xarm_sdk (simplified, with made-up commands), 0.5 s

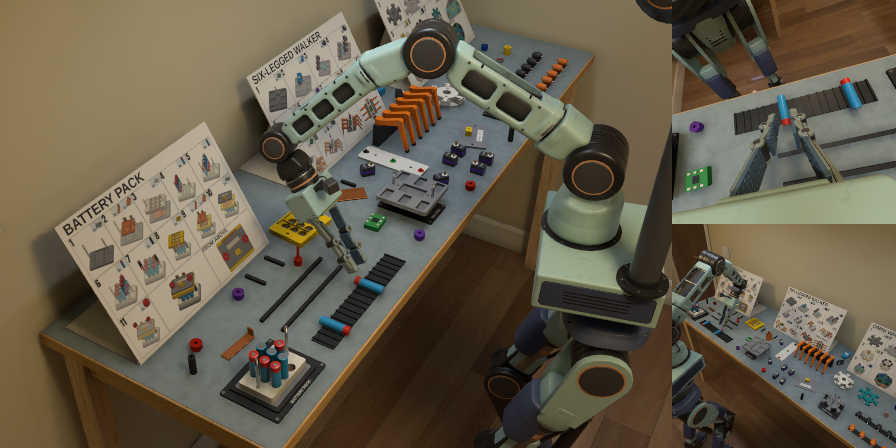R 457 78 66, -59 17 -79, 26 96 0, 21. Base. Camera 150 1352 1173, 21 -76 -61, -96 -26 1
arm.set_servo_cartesian([457.0, 77.8, 66.0, 179.7, -38.0, 164.9])
arm.set_gripper_position(130)
base.move(0.0, 0.0, 0.0)

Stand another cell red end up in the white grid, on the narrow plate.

arm.set_servo_cartesian([457.4, 77.3, 53.5, 179.8, -37.8, 164.7])
